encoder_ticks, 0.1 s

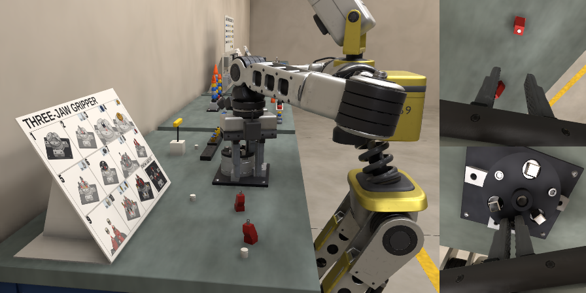R joints 88 19 -84 119 -89 96 71, 307 -14 945, 0 0 -100, 49 -87 0, 8. L joints 119 82 -107 134 -79 96 -20, 296 300 980, 0 0 -100, -95 -30 0, 36. Torso joints 378. Base. Camera 242 1135 1257, 13 -96 -26, -99 -13 0
3049,2259,1096,3401,1036,3142,2852,8,3407,2984,826,3576,1151,3136,1816,36,378,0,0,2048

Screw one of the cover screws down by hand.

3049,2257,1095,3396,1037,3141,3151,0,3407,2984,826,3576,1151,3136,1815,36,378,0,0,2048
